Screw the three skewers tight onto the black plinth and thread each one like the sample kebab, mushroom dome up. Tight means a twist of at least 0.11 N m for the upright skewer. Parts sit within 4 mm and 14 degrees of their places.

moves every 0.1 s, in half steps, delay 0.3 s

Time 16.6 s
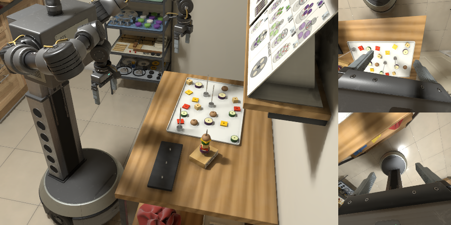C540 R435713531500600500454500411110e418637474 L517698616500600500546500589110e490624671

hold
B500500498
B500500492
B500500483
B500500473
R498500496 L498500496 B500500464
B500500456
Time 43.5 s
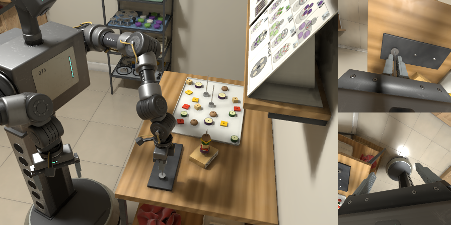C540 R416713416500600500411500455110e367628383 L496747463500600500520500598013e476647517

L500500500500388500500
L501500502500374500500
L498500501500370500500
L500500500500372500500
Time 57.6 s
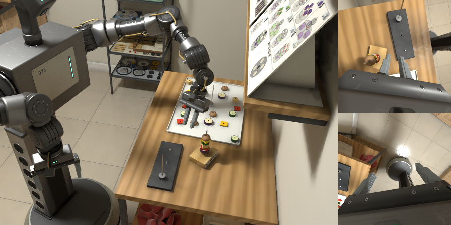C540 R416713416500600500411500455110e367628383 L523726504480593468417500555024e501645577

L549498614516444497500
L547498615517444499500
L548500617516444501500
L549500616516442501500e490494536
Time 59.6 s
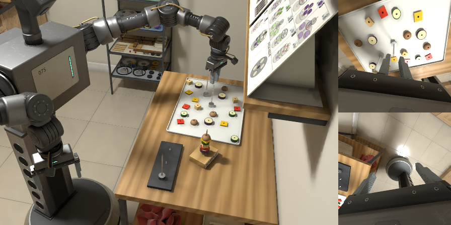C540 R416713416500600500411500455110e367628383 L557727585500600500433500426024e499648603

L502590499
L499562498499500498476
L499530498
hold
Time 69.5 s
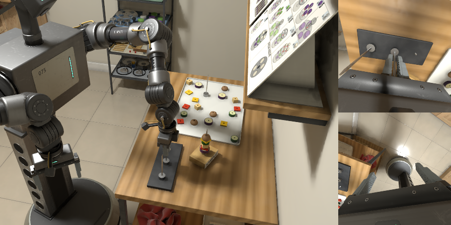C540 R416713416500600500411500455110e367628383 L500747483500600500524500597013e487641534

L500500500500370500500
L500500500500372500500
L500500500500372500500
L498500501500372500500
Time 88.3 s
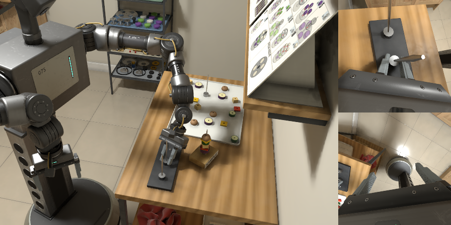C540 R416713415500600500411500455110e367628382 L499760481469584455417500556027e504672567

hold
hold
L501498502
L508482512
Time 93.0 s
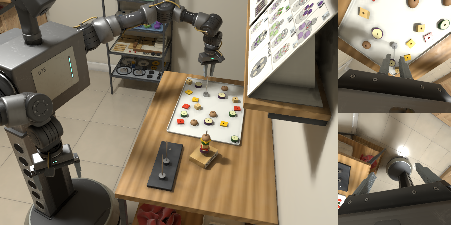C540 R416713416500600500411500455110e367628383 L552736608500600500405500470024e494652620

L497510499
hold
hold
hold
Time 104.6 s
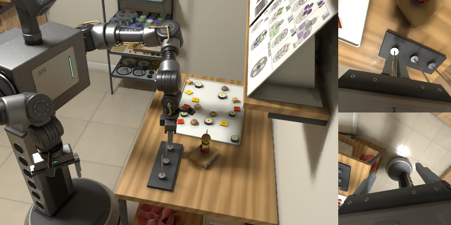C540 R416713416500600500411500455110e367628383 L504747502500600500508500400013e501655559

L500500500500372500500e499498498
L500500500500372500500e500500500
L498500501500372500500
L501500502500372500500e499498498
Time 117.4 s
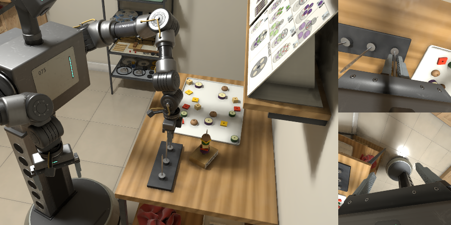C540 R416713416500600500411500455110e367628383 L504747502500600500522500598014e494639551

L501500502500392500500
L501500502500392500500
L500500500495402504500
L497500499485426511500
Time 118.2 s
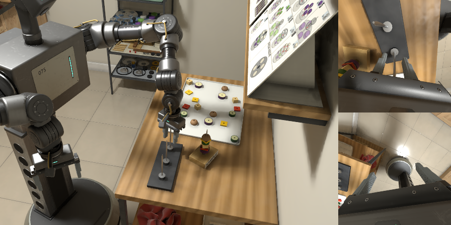C540 R416713415500600500411500455110e367628383 L504747502497600496419500559042e500649559

L500496496460450510500
L502496495461452507500
L503502497466458503500
L502514499474468501500
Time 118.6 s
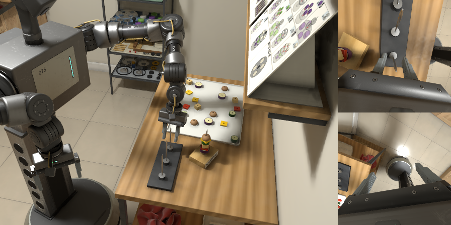C540 R416713416500600500411500455110e367628383 L504747502492595470404500528042e504656579

L502534499483482501500e497538528
L502554499491492500500
L500564500
L500556500
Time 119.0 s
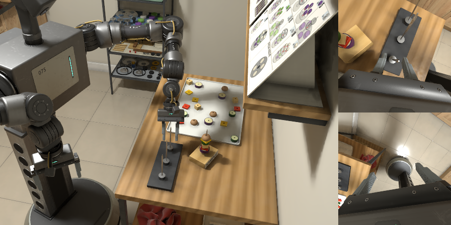C540 R416713416500600500411500455110e367628382 L504748501501586449400500499042e503666595

L500534500500500500460
L500514500500500500460
L498504501500500500460
L497500499500500500463
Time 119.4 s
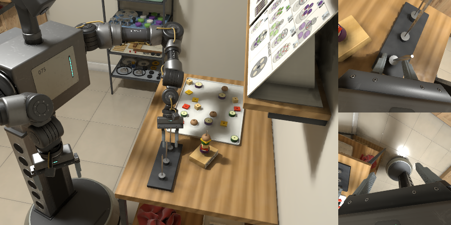C540 R416713416500600500411500455110e367627382 L504758501503584445400500495042e503674595

hold
hold
L498500501500510500500
L497500499500526500500
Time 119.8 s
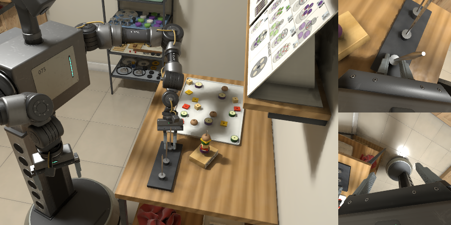C540 R416713416500600500411500455110e367627382 L504760501503584446400500495027e503675595

L497500499500542500500
L497500499500548500500
L497500499500550500500
L496500500500548500500
L496500502500550500500
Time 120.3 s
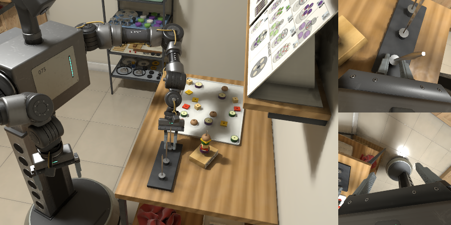C540 R416713416500600500411500455110e367627382 L504760501494584446401500510027e503674594

L496500502500550500500
L496500502500550500500
L496500502499550498500
L496500500499550498500
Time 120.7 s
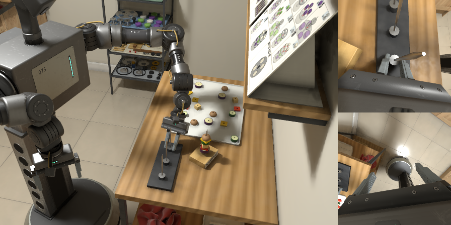C540 R416713416500600500411500455110e367627382 L504760501476584451410500543027e504672589

L496500500499550498500
L496500500502542499500
L497500499502524499500
L497500499
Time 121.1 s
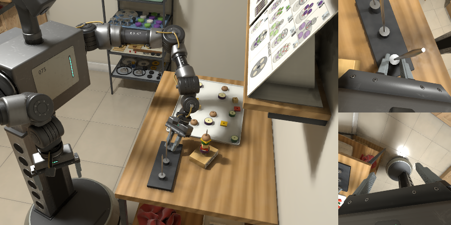C540 R416713416500600500411500455110e367627382 L504760501462584461429500570027e505669579

hold
hold
L497500499500500500515
hold
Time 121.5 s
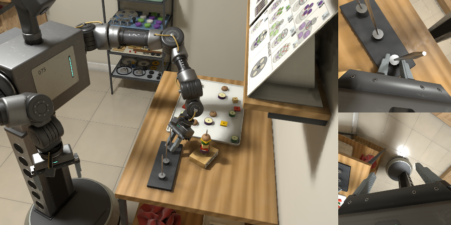C540 R416713415500600500411500455110e367627382 L503760501455584469443500582027e504667571

hold
hold
L503498503
L513482509
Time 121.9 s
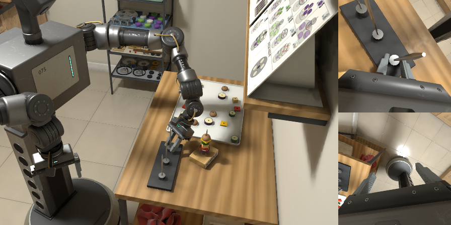C540 R416713416500600500411500455110e367627382 L503760501455584469443500582038e504667571

L526464519
L545448534500492500500
L559446552500482500500
L571462566500464500500
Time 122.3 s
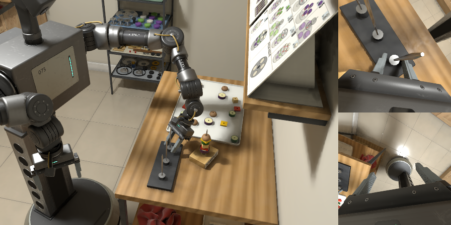C540 R416713416500600500411500455110e367627382 L504759502455584469443500582042e504667571

L573484576500448500513
L576498582500438500500
L575500584500436500500
L576498584500436500500
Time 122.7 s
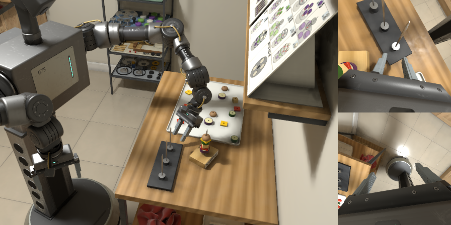C540 R416713415500600500411500455110e367627382 L514750511459584464434500575042e504661581

L576498584500436500500
L577498585499434498500e472510588
L577500585499434498500e472508577
L574504583500438500500
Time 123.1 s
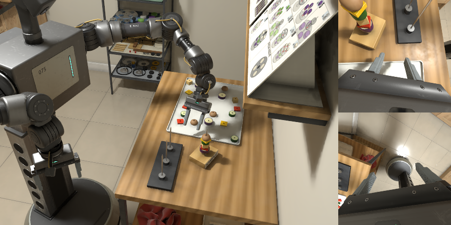C540 R416713416500600500411500455110e367627382 L530750527478584450408500540055e502664603

L567510577500444500500
L548522555500460500500
L526532532499478498500
L510524508
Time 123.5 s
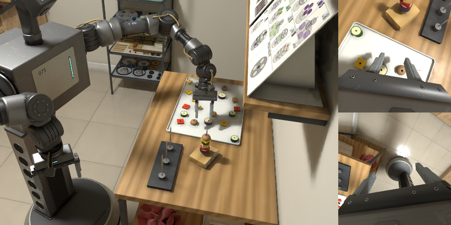C540 R416713416500600500411500455110e367628383 L545750544501584446400500497055e497666618

L503512503502498499500
hold
hold
hold
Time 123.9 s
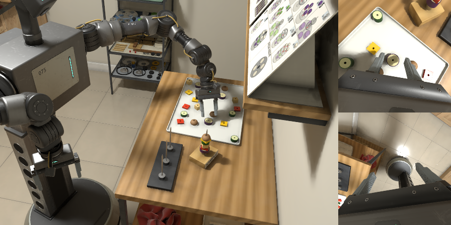C540 R416713416500600500411500455110e367628383 L551755552512584446402500478055e495670622

L500520500
L500540500
L500548500
L502534499
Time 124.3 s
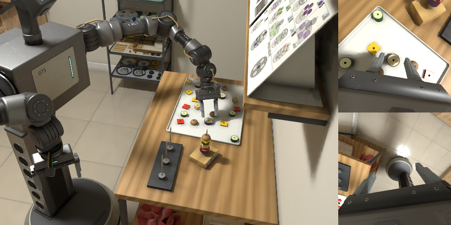C540 R416713416500600500411500455110e367628383 L552755551512584447402500478055e495670621

L500518500
hold
hold
L500500500500500500460
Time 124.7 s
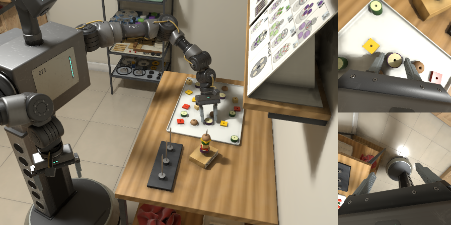C540 R416713416500600500411500455110e367628383 L552763551512584447402500478055e496674619

L500500500500500500460
L500500500500500500460
L500500500500500500460
L500500500500500500460
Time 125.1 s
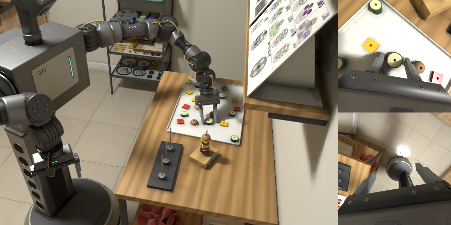C540 R416713416500600500411500455110e367628383 L552763551512584447402500478055e496674619

hold
L500496500
L499474498
L494450492500496500500
L479432470500490500500
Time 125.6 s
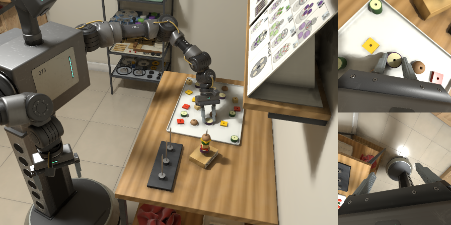C540 R416713416500600500411500455110e367628383 L552763551512584447402500478039e496674619

L462430447500482500500
L448436425500476500500
L442446417500472500500e505474487
L438450410500470500500e512468470
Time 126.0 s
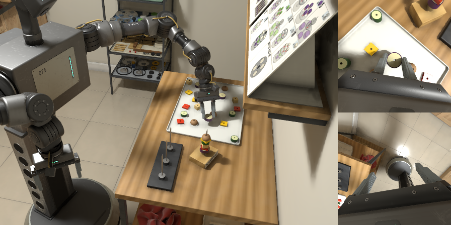C540 R416713416500600500411500455110e367628383 L549754548514584448403500474039e495671622

L438450410500470500500
L436452410500472500500
L436450410500472500500
L436450410500470500500
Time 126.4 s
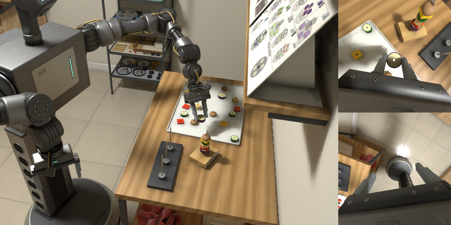C540 R416713416500600500411500455110e367628383 L538743532524584451410501456039e496665620

L438450410498470501500
L439452411500470500500
L437454412501470502500e507438362
L434460410501470502500e495436348
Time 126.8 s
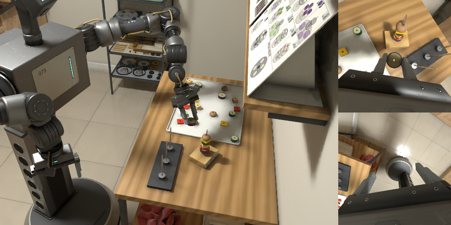C540 R416713416500600500411500455110e367628383 L525733514534584457421500439039e500658606

L433470408500468500500e482442338
L432484406500468500500e468456332
L432492406500468500500e447446328
L432500406501468502500e424440328
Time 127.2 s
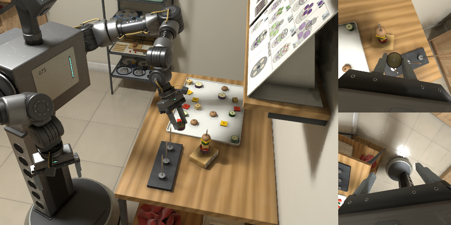C540 R416713416500600500411500455110e367628383 L513724497541584464435500424039e502647580

L435498411500468500500e409442342
L439498420500472500500e409460366
L450498435500476500500e426484398
L466500454500484500500e448496431
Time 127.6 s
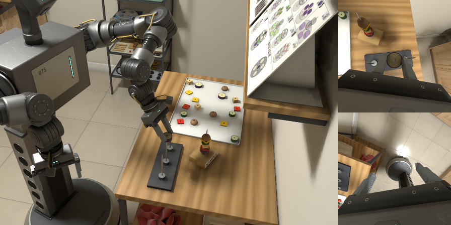C540 R416713416500600500411500455110e367628383 L500723478548584474453500412039e492637547

L478502471498490501500e470506459
L490502487e486506480
L496504495500498500500
L500504500
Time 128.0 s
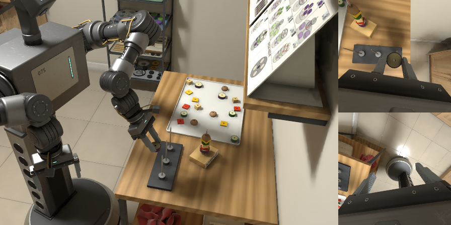C540 R416713415500600500411500455110e367628383 L490723466551584482466501406039e477632526

L500506500
hold
hold
hold
